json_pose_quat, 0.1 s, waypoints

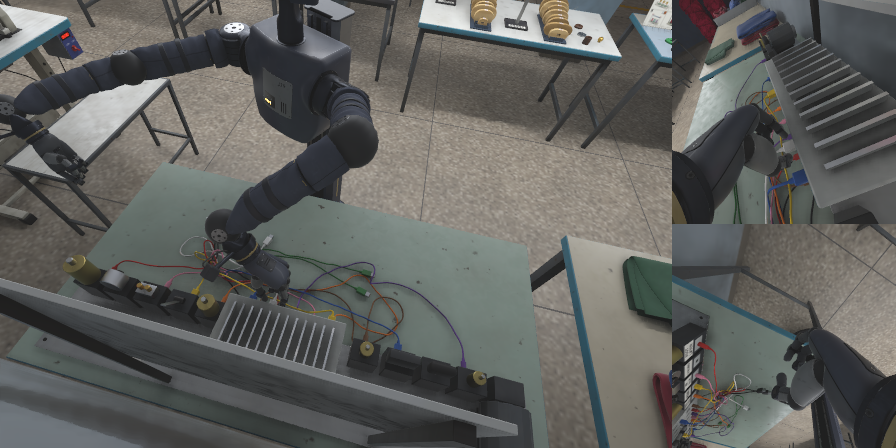R 656 -242 154, -24 91 -34, 9 -33 -94, 10, tips 18 29 107, 18 65 108, 6 43 74, -10 41 66, -22 40 59. L 545 407 125, 23 12 -97, 47 -89 1, 14, tips 9 -28 124, 15 -69 126, 7 -45 65, -10 -43 58, -22 -42 52. Base. Camera 684 677 862, -46 -34 -82, -65 76 5
{"right": {"position": [0.656, -0.242, 0.154], "rotation": [0.570, -0.812, -0.105, 0.072], "gripper": 0.010, "thumb": [0.018, 0.029, 0.107], "index": [0.018, 0.065, 0.108], "middle": [0.006, 0.043, 0.074], "ring": [-0.010, 0.041, 0.066], "little": [-0.022, 0.040, 0.059]}, "left": {"position": [0.545, 0.407, 0.125], "rotation": [0.028, -0.962, -0.238, -0.129], "gripper": 0.014, "thumb": [0.009, -0.028, 0.124], "index": [0.015, -0.069, 0.126], "middle": [0.007, -0.045, 0.065], "ring": [-0.010, -0.043, 0.058], "little": [-0.022, -0.042, 0.052]}, "base": [0.000, 0.000, 0.000]}

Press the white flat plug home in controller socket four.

{"right": {"position": [0.657, -0.243, 0.154], "rotation": [0.569, -0.813, -0.104, 0.070], "thumb": [0.017, 0.028, 0.106], "index": [0.018, 0.066, 0.108], "middle": [0.006, 0.044, 0.074]}, "left": {"position": [0.535, 0.402, 0.150], "rotation": [0.028, -0.963, -0.238, -0.125], "thumb": [0.013, -0.026, 0.124], "index": [0.015, -0.067, 0.126], "middle": [0.007, -0.043, 0.072], "ring": [-0.010, -0.041, 0.064], "little": [-0.021, -0.039, 0.058]}}
